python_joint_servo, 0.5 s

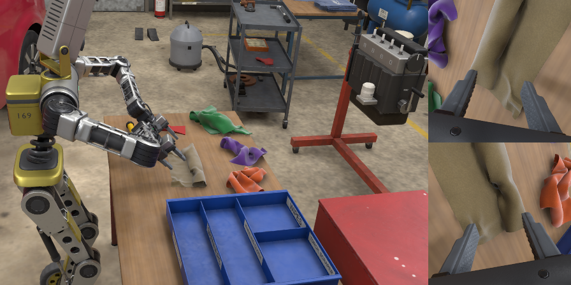R joints 76 29 -104 115 26 -76 18, 470 -56 89, 67 7 -74, 74 -14 66, 55. L joints 75 40 -103 119 24 -72 13, 470 108 88, 67 -7 -74, -74 -13 -66, 56. Torso joints 433. Base. Camera 149 -1706 1130, 24 84 -49, 97 -23 7
right.servo_j([1.334, 0.502, -1.823, 2.001, 0.460, -1.325, 0.306])
right.gripper.move(0.055)
left.servo_j([1.301, 0.689, -1.801, 2.081, 0.415, -1.256, 0.221])
left.gripper.move(0.056)
torso.move(0.433)
base.move(0.000, 0.000, 0.000)

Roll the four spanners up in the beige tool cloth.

right.servo_j([1.289, 0.461, -1.696, 1.928, 0.633, -1.457, 0.466])
right.gripper.move(0.052)
left.servo_j([1.267, 0.643, -1.684, 2.017, 0.606, -1.393, 0.392])
left.gripper.move(0.052)
